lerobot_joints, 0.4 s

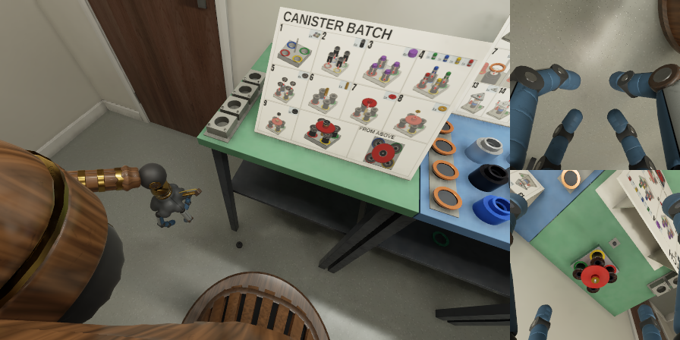R joints 31 121 -78 59 113 -115 -54, 747 -213 1206, 0 0 -100, 0 100 0, 195, tips 0 -110 179, 109 0 179, 0 109 179, -109 0 179. L joints 93 79 -133 126 53 -64 121, 363 436 465, 0 -1 -100, -26 -96 1, 56, tips 0 38 179, 38 0 179, 0 -38 179, -38 0 179. Torso joints 86. Base. Camera 103 24 1320, 54 18 -82, 31 -95 0
{"right_j1.pos": 31.3, "right_j2.pos": 121.1, "right_j3.pos": -77.5, "right_j4.pos": 59.2, "right_j5.pos": 112.6, "right_j6.pos": -115.0, "right_j7.pos": -53.6, "right_grip.pos": 100, "right_thumb_x.pos": 0.0, "right_thumb_y.pos": -109.6, "right_thumb_z.pos": 178.9, "right_index_x.pos": 109.4, "right_index_y.pos": 0.0, "right_index_z.pos": 179.0, "right_middle_x.pos": 0.0, "right_middle_y.pos": 109.5, "right_middle_z.pos": 179.0, "right_ring_x.pos": -109.4, "right_ring_y.pos": 0.0, "right_ring_z.pos": 179.0, "left_j1.pos": 92.9, "left_j2.pos": 79.2, "left_j3.pos": -133.3, "left_j4.pos": 126.0, "left_j5.pos": 52.9, "left_j6.pos": -63.8, "left_j7.pos": 120.8, "left_grip.pos": 29, "left_thumb_x.pos": 0.0, "left_thumb_y.pos": 37.6, "left_thumb_z.pos": 178.9, "left_index_x.pos": 37.5, "left_index_y.pos": 0.0, "left_index_z.pos": 179.0, "left_middle_x.pos": 0.1, "left_middle_y.pos": -37.8, "left_middle_z.pos": 178.6, "left_ring_x.pos": -37.5, "left_ring_y.pos": 0.0, "left_ring_z.pos": 178.5, "t1.pos": 86.2, "forward.pos": 0.0, "left.pos": 0.0, "turn_left.pos": 0.0}

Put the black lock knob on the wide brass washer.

{"right_j1.pos": 31.2, "right_j2.pos": 121.1, "right_j3.pos": -77.6, "right_j4.pos": 59.2, "right_j5.pos": 112.6, "right_j6.pos": -115.0, "right_j7.pos": -53.6, "right_grip.pos": 100, "right_thumb_x.pos": 0.0, "right_thumb_y.pos": -109.6, "right_thumb_z.pos": 178.9, "right_index_x.pos": 109.3, "right_index_y.pos": -0.1, "right_index_z.pos": 179.0, "right_middle_x.pos": 0.0, "right_middle_y.pos": 109.3, "right_middle_z.pos": 179.0, "right_ring_x.pos": -109.3, "right_ring_y.pos": -0.1, "right_ring_z.pos": 179.0, "left_j1.pos": 90.6, "left_j2.pos": 69.8, "left_j3.pos": -139.5, "left_j4.pos": 120.5, "left_j5.pos": 43.1, "left_j6.pos": -63.6, "left_j7.pos": 125.9, "left_grip.pos": 29, "left_thumb_x.pos": 0.0, "left_thumb_y.pos": 37.6, "left_thumb_z.pos": 178.9, "left_index_x.pos": 37.7, "left_index_y.pos": 0.0, "left_index_z.pos": 179.0, "left_middle_x.pos": 0.1, "left_middle_y.pos": -37.9, "left_middle_z.pos": 178.5, "left_ring_x.pos": -37.7, "left_ring_y.pos": 0.0, "left_ring_z.pos": 178.5, "t1.pos": 85.9, "forward.pos": 0.0, "left.pos": 0.0, "turn_left.pos": 0.0}
